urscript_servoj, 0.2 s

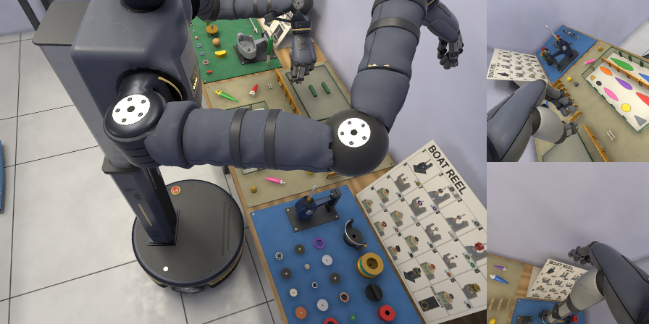R joints 102 15 -73 85 -115 97 -116, 592 -8 1304, 0 0 -100, 100 0 0, 96, tips 15 -12 123, 21 106 124, 4 106 125, -13 107 122, -28 104 102. L joints 8 46 -6 108 82 -87 -60, 413 277 969, 0 -1 -100, -14 99 -1, 15, tips 15 -32 125, 24 -62 126, 6 -62 126, -10 -40 66, -22 -40 59. Torso joints 816. Base. Camera 225 -563 1764, 2 53 -85, 100 1 3
servoj([1.7730, 0.2704, -1.2733, 1.4872, -2.0127, 1.6910, -2.0163]) # right
rq_move(0) # right
set_thumb([0.015, -0.012, 0.123]) # right
set_index([0.021, 0.106, 0.124]) # right
set_middle([0.004, 0.106, 0.125]) # right
set_ring([-0.013, 0.107, 0.122]) # right
set_little([-0.028, 0.104, 0.102]) # right
servoj([0.1359, 0.8105, -0.1077, 1.8927, 1.4326, -1.5263, -1.0415]) # left
rq_move(215) # left
set_thumb([0.015, -0.032, 0.125]) # left
set_index([0.024, -0.062, 0.126]) # left
set_middle([0.006, -0.062, 0.126]) # left
set_ring([-0.010, -0.040, 0.066]) # left
set_little([-0.022, -0.040, 0.059]) # left
set_torso([0.816])
set_base([0.000, 0.000, 0.0000])

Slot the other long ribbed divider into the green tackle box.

servoj([0.1297, 0.8085, -0.0927, 1.8928, 1.4166, -1.5242, -1.0236]) # left
rq_move(214) # left
set_index([0.023, -0.062, 0.125]) # left
set_middle([0.006, -0.063, 0.126]) # left
set_base([0.000, 0.000, -0.0006])
